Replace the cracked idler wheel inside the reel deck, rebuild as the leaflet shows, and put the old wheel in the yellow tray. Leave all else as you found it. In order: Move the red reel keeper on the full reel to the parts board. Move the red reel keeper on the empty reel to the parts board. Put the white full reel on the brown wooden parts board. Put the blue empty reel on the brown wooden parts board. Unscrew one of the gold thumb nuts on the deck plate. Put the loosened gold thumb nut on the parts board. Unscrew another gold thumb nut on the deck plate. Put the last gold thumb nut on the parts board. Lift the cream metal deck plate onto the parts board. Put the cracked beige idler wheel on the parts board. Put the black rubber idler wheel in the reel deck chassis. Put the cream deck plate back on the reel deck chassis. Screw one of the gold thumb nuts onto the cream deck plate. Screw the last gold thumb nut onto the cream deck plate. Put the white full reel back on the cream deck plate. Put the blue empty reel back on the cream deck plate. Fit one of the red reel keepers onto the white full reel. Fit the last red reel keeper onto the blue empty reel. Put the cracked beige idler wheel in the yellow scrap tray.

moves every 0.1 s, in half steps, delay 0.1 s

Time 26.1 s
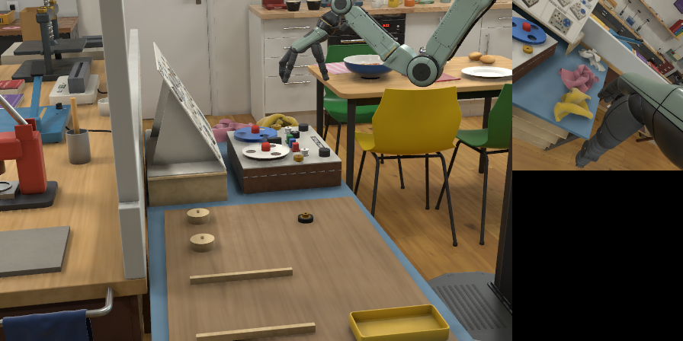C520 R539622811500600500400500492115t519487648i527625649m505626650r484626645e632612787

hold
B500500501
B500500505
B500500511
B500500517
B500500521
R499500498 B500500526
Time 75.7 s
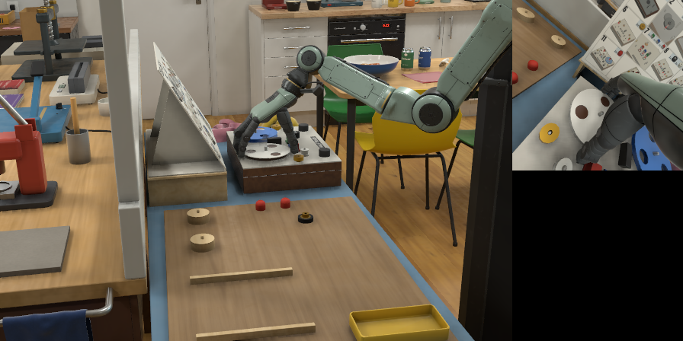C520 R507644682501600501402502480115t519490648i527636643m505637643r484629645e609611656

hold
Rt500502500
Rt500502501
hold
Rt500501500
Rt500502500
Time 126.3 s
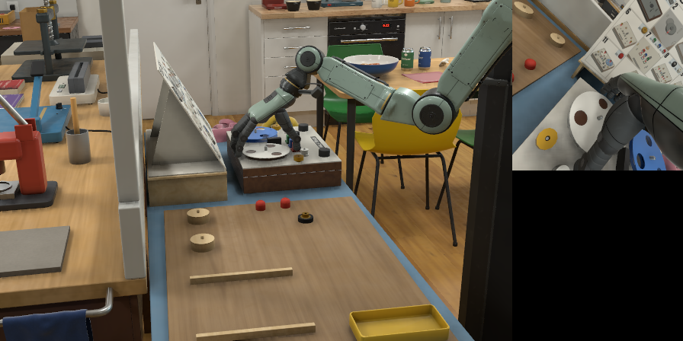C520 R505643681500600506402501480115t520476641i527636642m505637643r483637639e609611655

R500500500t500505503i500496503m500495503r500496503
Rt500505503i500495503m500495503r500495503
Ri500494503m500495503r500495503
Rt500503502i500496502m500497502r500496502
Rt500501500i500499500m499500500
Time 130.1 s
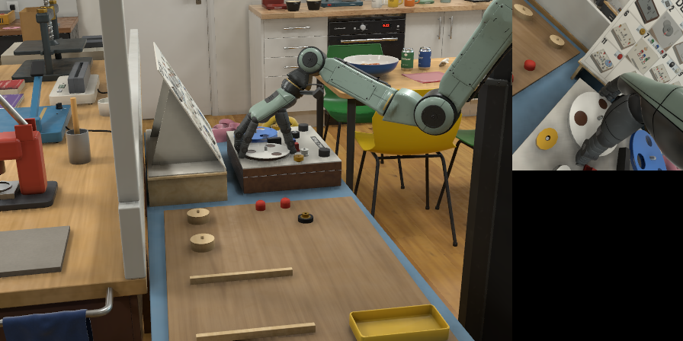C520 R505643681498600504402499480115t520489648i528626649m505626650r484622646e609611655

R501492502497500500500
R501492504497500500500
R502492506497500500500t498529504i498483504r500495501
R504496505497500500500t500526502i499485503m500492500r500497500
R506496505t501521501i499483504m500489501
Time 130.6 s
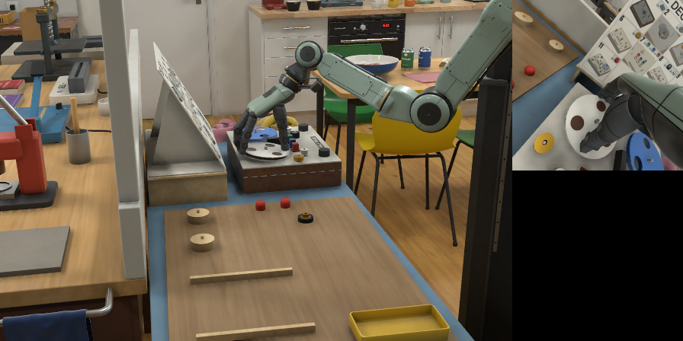C520 R505639680500600502402500479092t519511652i528621650m505623650r484618646e607610656

R509498506497502502500t501517500i499483504r500498500
Rt501511499m500490500r500498500
Rr500498500
R503506500500500500500t500503499i499494500r500498500
Rm501493500r500498500
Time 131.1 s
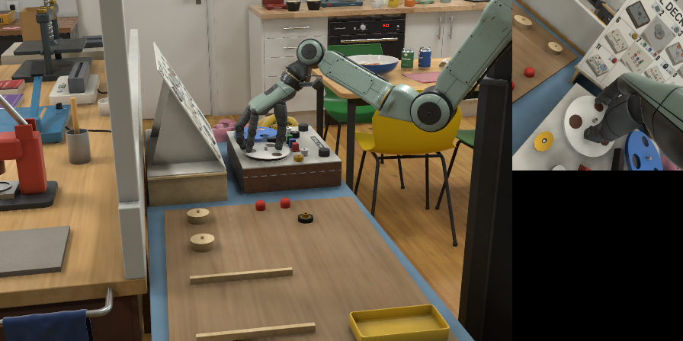C520 R505638681499600500402499480067t521526652i527606654m504618650r484615646e608610656

R503502498506500501500r500498500
R502500496508500501500t500504498i500495499m500493500
R499500498506500501500t500490499i500504498m500501499r500505499
R497500500503500500500t499465496i501522494m500516496r500516496
Rt499451491i501534490m500525494r500522493
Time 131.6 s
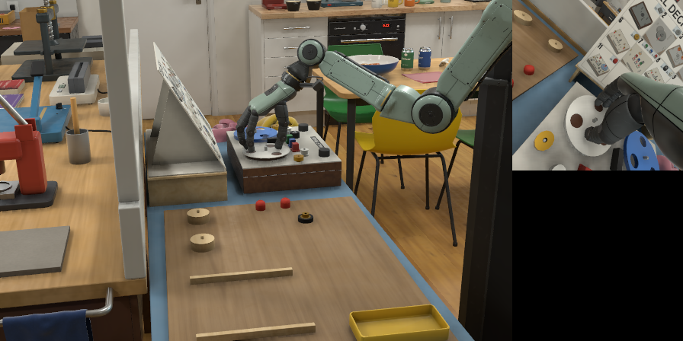C520 R505638681498600505402499480078t520515650i527609651m505615649r484621645e608611655

Rt500461491i501527491m500522494r500517494
Rt500479493
hold
Rt500498499
hold
hold
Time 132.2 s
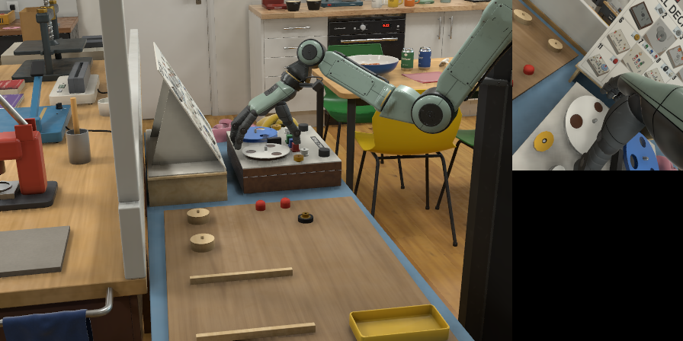C520 R505638681498600505402499480115t520476641i528636642m505637643r484637639e608611655

R502510499
R502520499
R500524500
R500520503
R501512502
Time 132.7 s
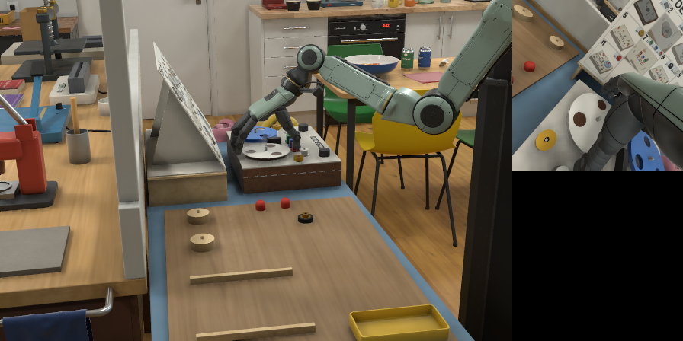C520 R505643681498600505402499480115t520476641i528636642m505637643r484637639e609611655

hold
hold
Rt500504502i500498502m500497502r500496502
Rt500505503i500496503m500495503r500495503
Ri500495503m500495503r500495503
Ri500494503m500495503r500496503
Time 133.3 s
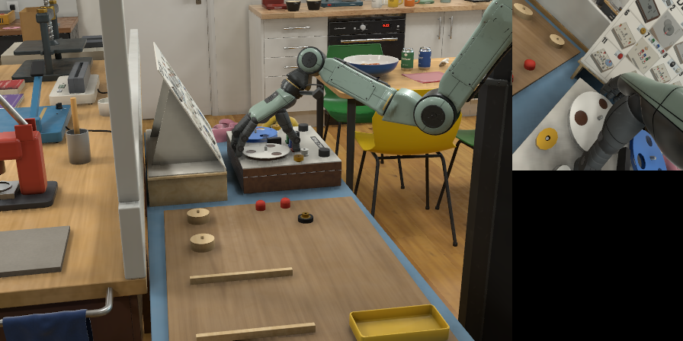C520 R505643681498600505402499480115t520480643i528634644m505633645r484633641e610612655

Rt500502501r500497502
Rt500501500i499500500m500501500
Rt500505502i500498501m500499500
Rt500501501i500499501m500499501
Ri500499500m500499500
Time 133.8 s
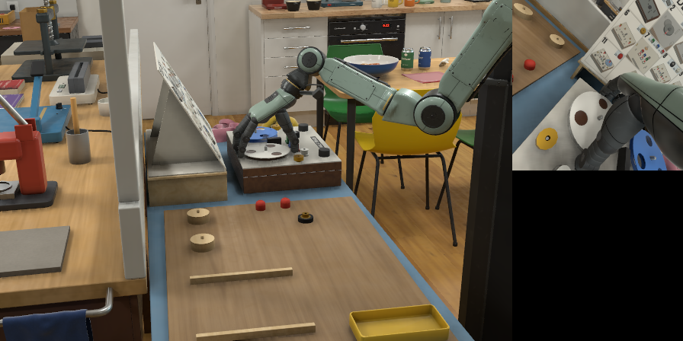C520 R505643681498600505402499480115t520484645i527629647m505630647r484630644e610612655

Rt500506501i500496501m500497501r500495502
R503500500t500512503i500493502m500496501
R508500501t500512502m500496501
R511500502t500510502i499493502m500496501r500498500
Ri499491503m500494501
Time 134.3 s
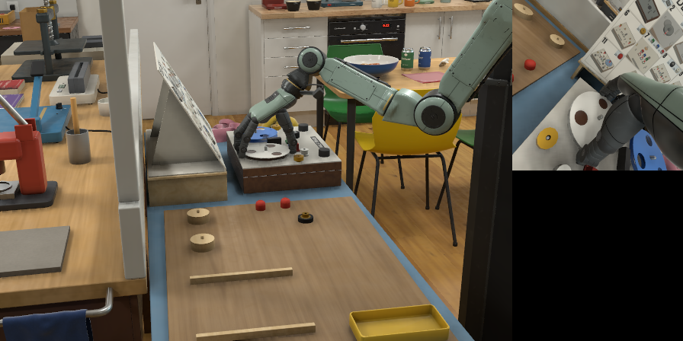C520 R506643681498600505402499480115t520490647i528628647m505628648r484625645e610612654

Rt500504501i499492503m500495501r500498501
Rt499500500i499494502m501496501
Rt499498500i499495502m501497501r500499500
Rt500496499i499496501r500501500
hold
R504504502i500497501m500497500r500499500
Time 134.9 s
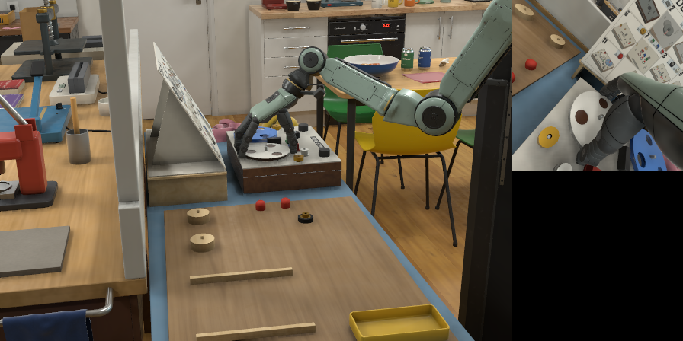C520 R506643681498600505402499480115t519488647i527630647m505630648r484626645e610612654

R498508501t500496500i500498501m500499500r500503498
R503498500t500497500m500499500
R504498499t500498499i500497501
Rm500498500
hold
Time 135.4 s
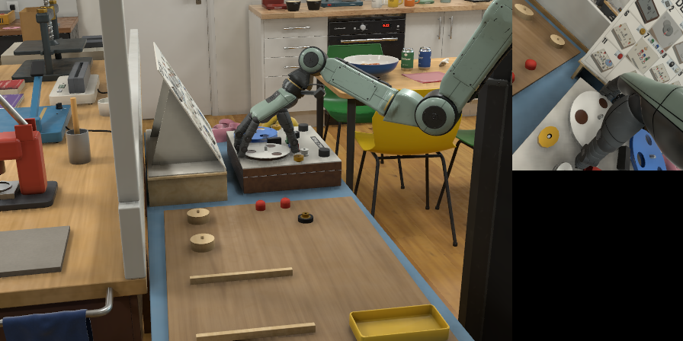C520 R506643681498600505402499480115t520485646i528630647m505630648r484629644e610612654

Ri499496501
Rm500498500
R501504502i499496502
R501508504
R502506503i499495502m501498501
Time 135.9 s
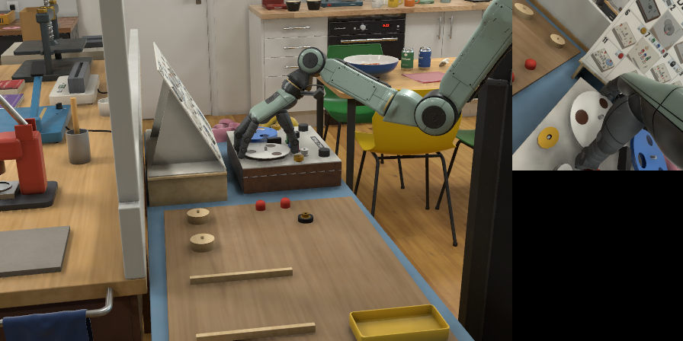C520 R506644681498600505402499480115t520484645i527630647m505629648r484629644e610612655

hold
hold
R503504500t500499500i500495502
R503502500t500503502i500498501m499500500r500497502
Rt500506503r500493502
Rt500509503r500490501
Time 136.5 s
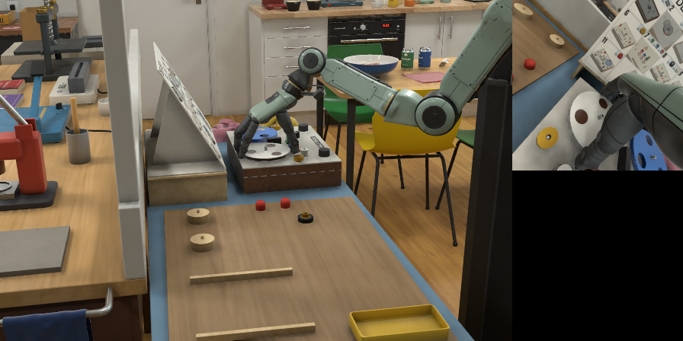C520 R506644681497600505402498480115t519484646i527630647m505629648r484628644e610612654

Rt500511502r500494500
Rt500508502i500491503m501497501r500498500
Rt500516503i499485504m501493501r500499501
Rt500525504i499481505m501490501r500498501
Rr500496501
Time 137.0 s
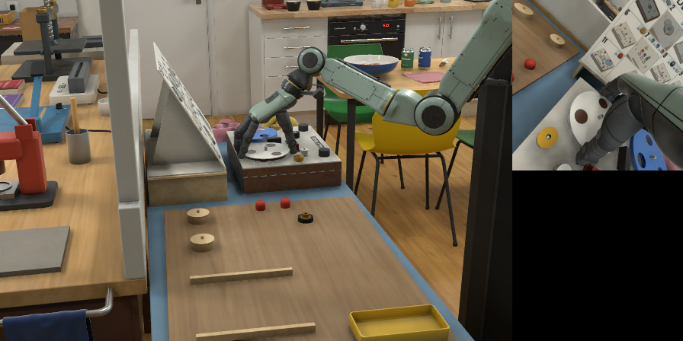C520 R506643681498600505402499480115t520489648i528628648m505628648r484623645e610612655

R501498502t500528505i499480506m500488503r501494501
R501494502497500500500
R502490503m501489502
R502488503
R504488505499500498500t497526504
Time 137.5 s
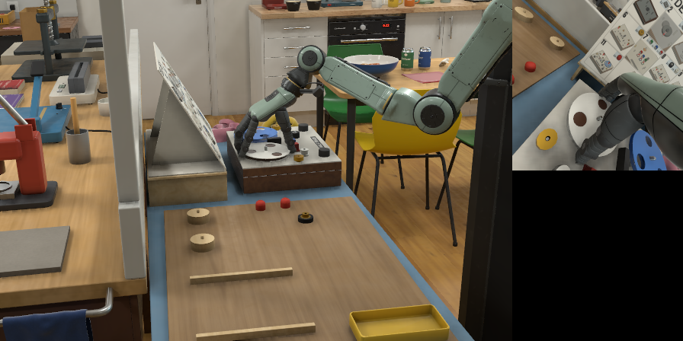C520 R506641681498600503402499479115t521491649i529626649m505626650r484622645e609611655

R504492505497500500500
R506500505t500515501i498484503m500491501r500498500
Rt501506500i499488502m500494500
Rt501505500i500494500r499499500
Rt500504500i500495500m500495500r499498500
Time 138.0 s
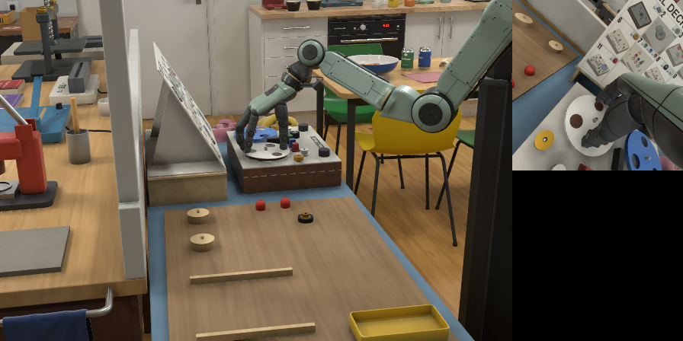C520 R506639681498600502402498479082t520514652i527611652m505620650r484617646e608611656

R503508500t500506500
R503504500504500499500t500507500i499495501r500498500
R502498499t500506500
R502498499503500500500t500493499i500504499m500501499r500505499
Rt500471495i501520494m500514496r500515496
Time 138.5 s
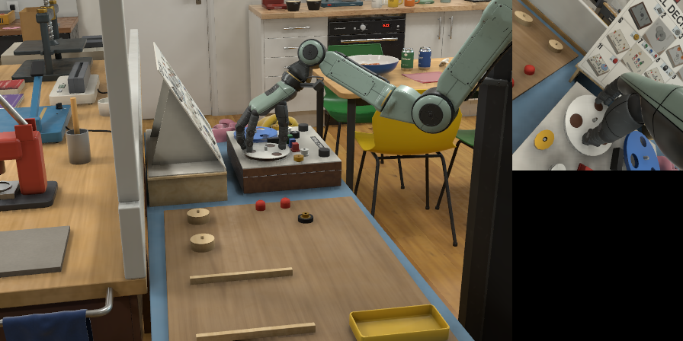C520 R506638681498600504402499479073t520519652i526606653m505616650r484614646e609611655

Rt499459489i501529490m500520493r500519495
Rt500467489i500522491r500516494
Rt500483493r500509496
hold
Ri500501500
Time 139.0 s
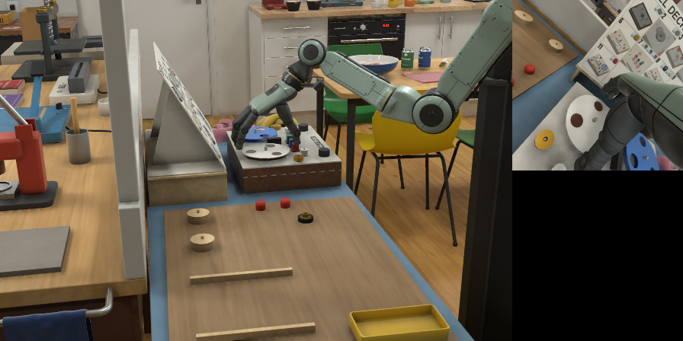C520 R506638681498600504402499479115t520476641i527635642m505636643r484637639e609611655

hold
hold
R500510500
R500520500
R499524498502502499500
